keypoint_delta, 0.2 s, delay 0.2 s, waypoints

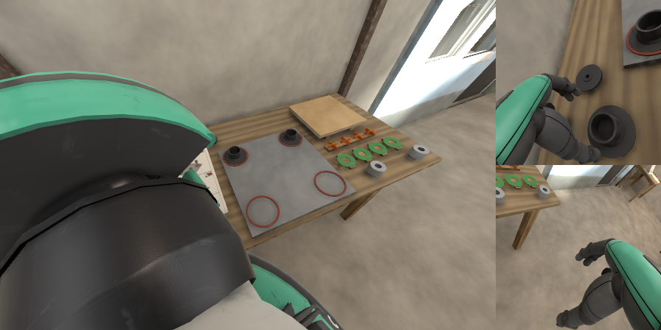R 562 262 -8, 0 100 0, 67 0 75, 84, tips 15 -3 125, 24 96 126, 6 97 125, -10 40 66, -21 40 59. L -334 483 565, 0 100 0, -62 0 -79, 84, tips 15 3 124, 24 -96 125, 6 -96 125, -10 -41 66, -21 -39 60. Base. Head 52 48. Camera 587, -4 77 64, 100 5 0

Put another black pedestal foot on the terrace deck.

R500500500501500499499500501t500500500i500500500m500500500r500501498l500500500 L501532500496499497501499504t500499499i500501500m500500500r500501500l501500499 B500500500 E499500
